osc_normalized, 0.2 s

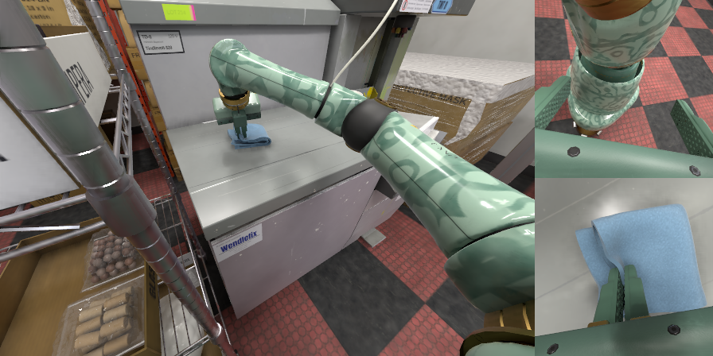R 750 -235 877, 37 -20 -91, -30 -95 8, 4. L 153 355 874, -38 -75 -53, -91 40 9, 110. Camera 271 -43 1123, 67 -39 -63, -51 -86 0

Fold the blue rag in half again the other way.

[-0.006, -0.003, 0.003, 0.000, 0.000, 0.000, 0.96, 0.000, 0.000, 0.000, 0.000, 0.000, 0.000, -1.00]
